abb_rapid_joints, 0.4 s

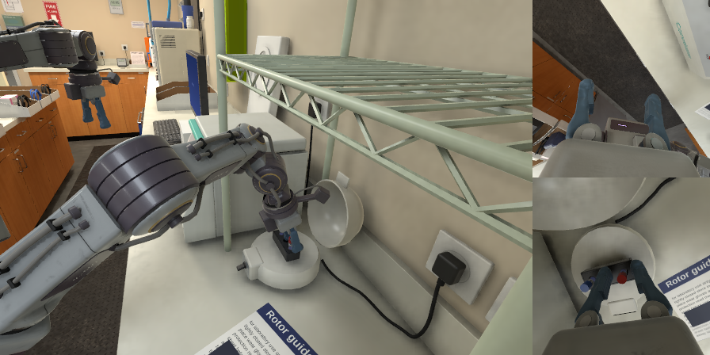R joints 142 33 26 79 62 -27 -18, 481 -393 97, 27 -21 -94, -60 -80 0, 26. L joints 163 -6 16 71 50 -92 -33, 392 164 273, 0 0 -100, 0 -100 0, 72. Torso joints 573. Base. Camera 58 -596 484, 74 49 -46, 56 -83 4
T_ROB_R: MoveAbsJ [142.0,32.8,25.7,79.1,61.5,-27.4,-18.2], vmax, fine, tool0;
T_ROB_R: g_MoveTo 26.1;
T_ROB_L: MoveAbsJ [163.3,-6.3,15.9,71.1,50.5,-91.7,-33.4], vmax, fine, tool0;
T_ROB_L: g_MoveTo 72.0;
Set_torso [573.2];
Set_base [0.0,0.0,0.0];

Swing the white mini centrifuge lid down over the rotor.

T_ROB_R: MoveAbsJ [145.6,31.2,25.6,78.3,61.7,-26.2,-19.3], vmax, fine, tool0;
T_ROB_R: g_MoveTo 0.1;
